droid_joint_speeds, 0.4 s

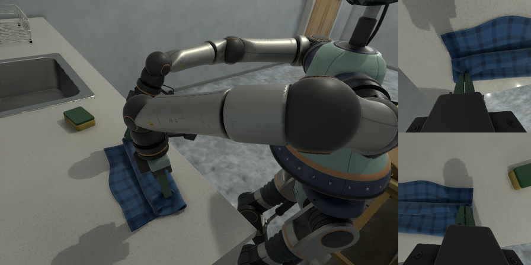R joints 87 -9 -86 44 -103 68 -158, 602 102 962, 34 24 -91, 54 -84 -2, 2. L joints -57 138 39 88 128 -72 58, 447 282 959, -17 -11 -98, 54 -84 0, 2. Torso joints 351. Camera 361 680 1431, 5 -81 -59, -99 -13 9

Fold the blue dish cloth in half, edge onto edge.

[0.14, 0.20, -0.01, 0.48, -0.01, 0.20, 0.29, 1.00, 0.24, -0.07, -0.01, 0.26, 0.01, -0.07, 0.17, 1.00, 0.000]
